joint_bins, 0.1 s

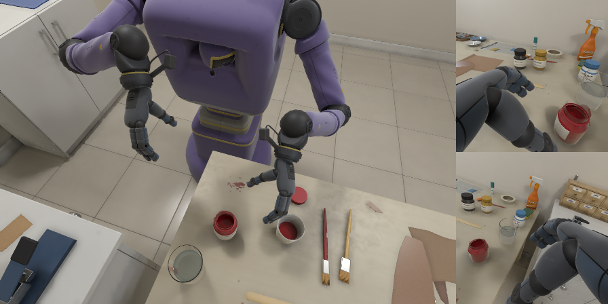R joints 91 16 -62 103 48 -88 85, 580 25 231, 3 42 -91, 100 -4 1, 83, tips 17 -11 104, 26 92 107, 7 92 107. L joints 34 37 -15 121 21 -76 87, 606 276 115, 46 -51 -73, -75 -66 -2, 83, tips 17 9 104, 26 -90 107, 7 -90 107. Torso joints 205. Camera 841 268 649, -54 -17 -83, -31 95 0

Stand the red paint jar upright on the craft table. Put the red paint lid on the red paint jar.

118 128 128 127 118 142 134 255 128 128 128 128 128 128 128 128 128 131 134 127 131 133 114 124 255 128 128 128 128 128 128 128 128 128 128
